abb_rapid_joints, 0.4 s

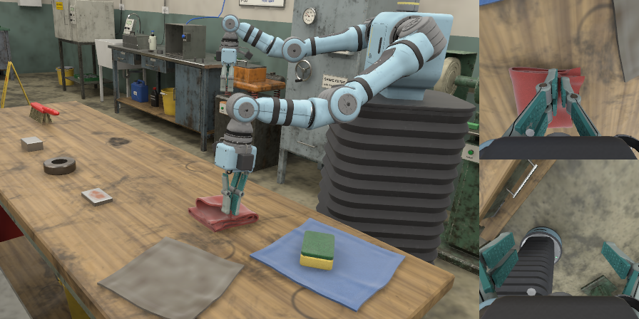R joints 70 0 45 0 -115 0, 553 -212 208, 0 0 -100, 0 -100 0, 120. L joints 48 26 45 11 -90 110, 498 450 53, 7 13 -99, 78 61 13, 4. Torso joints 420. Camera 462 1321 484, 2 -94 -34, -100 -4 5
T_ROB_R: MoveAbsJ [69.7,0.0,45.4,0.0,-115.1,0.0], vmax, fine, tool0;
T_ROB_R: g_MoveTo 120.0;
T_ROB_L: MoveAbsJ [48.3,25.7,44.9,11.2,-89.8,110.1], vmax, fine, tool0;
T_ROB_L: g_MoveTo 3.9;
Set_torso [419.9];

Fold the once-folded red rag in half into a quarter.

T_ROB_L: MoveAbsJ [47.9,26.1,43.4,11.9,-84.5,108.9], vmax, fine, tool0;
T_ROB_L: g_MoveTo 34.0;
